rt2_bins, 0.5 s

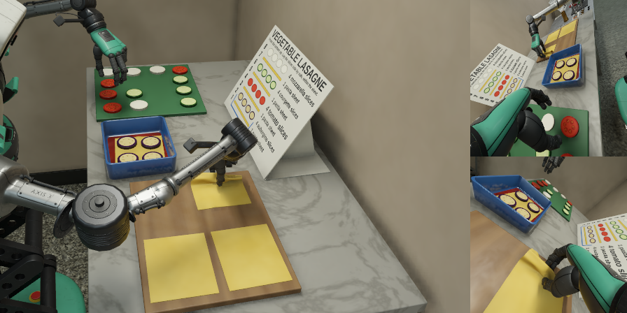R 611 -139 33, 0 2 -100, 6 100 2, 25, tips 13 36 124, 21 76 125, 4 77 125, -10 43 56, -22 42 51. L 399 302 123, 1 -1 -100, -57 82 -1, 61, tips 15 -8 124, 24 -85 125, 6 -85 125, -10 -40 66, -21 -40 59. Base. Camera 317 -1045 771, 28 77 -57, 95 -30 6

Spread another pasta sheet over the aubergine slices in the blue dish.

0 128 128 124 130 127 128 187 128 128 128 128 128 128 128 128 128 128 128 128 128 128 128 128 128 128 128 128 128 91 128 128 128 128 128 128 128 128 128 128 128 128 128 128 128 128 128 128
